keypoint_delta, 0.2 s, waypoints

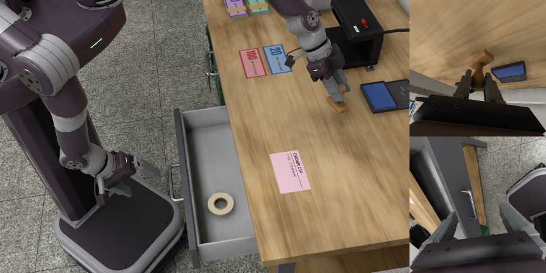R -255 960 691, 50 85 19, -84 53 -12, 94. L 283 860 876, 46 83 -32, 57 0 82, 30. Camera 1771, -7 75 66, 100 9 0

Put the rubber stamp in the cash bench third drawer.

R500500500499500500500500500 L471469498489501478492500499
